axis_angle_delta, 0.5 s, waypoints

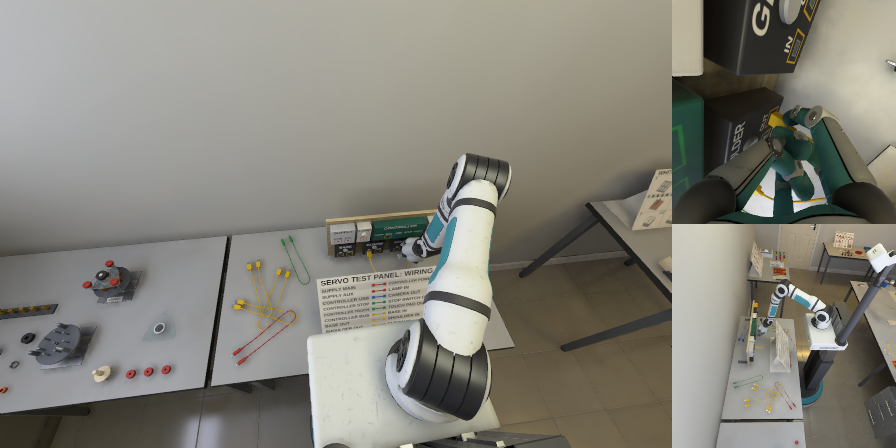R 559 -220 871, 44 -2 -90, -72 59 -37, 20, tips 0 32 88, 13 -7 145, -1 -9 125, -9 10 144, 17 5 105. Base. Camera 17 174 1876, 59 -9 -80, -14 -99 0

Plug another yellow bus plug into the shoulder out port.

position: -0.1 0.0 0.1; gripper: 3.3; thumb: 0.0 -0.3 1.2; index: 1.0 -0.3 0.0; middle: -1.1 -0.8 -1.7; ring: -0.6 1.0 0.0; little: 0.3 0.2 -1.1
base: 0.0 0.0 0.0
